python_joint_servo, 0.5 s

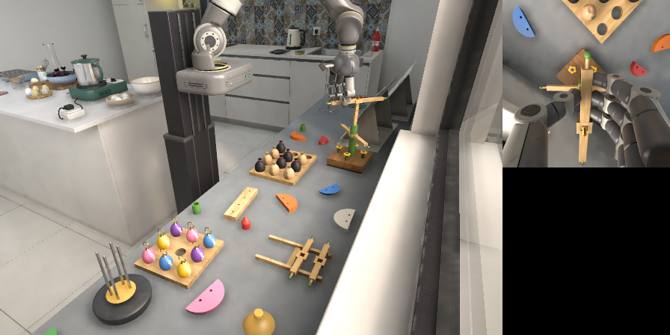R joints -37 30 -24 111 -144 -50 62, 542 171 1084, 0 7 -100, -64 77 5, 10, tips 0 -18 176, 30 16 178, 0 15 178, -30 16 178. Torso joints 922. Base. Camera 840 -1044 1451, -45 76 -48, 87 49 -3
arm.servo_j([-0.652, 0.528, -0.419, 1.932, -2.506, -0.866, 1.086])
arm.gripper.move(0.010)
arm.move_thumb(0.000, -0.018, 0.176)
arm.move_index(0.030, 0.016, 0.178)
arm.move_middle(0.000, 0.015, 0.178)
arm.move_ring(-0.030, 0.016, 0.178)
torso.move(0.922)
base.move(0.000, 0.000, 0.000)

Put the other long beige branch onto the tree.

arm.servo_j([-0.641, 0.559, -0.408, 1.938, -2.492, -0.826, 1.052])
arm.gripper.move(0.000)
arm.move_thumb(0.000, -0.004, 0.171)
arm.move_index(0.030, 0.009, 0.176)
arm.move_middle(0.000, 0.006, 0.174)
arm.move_ring(-0.030, 0.008, 0.175)
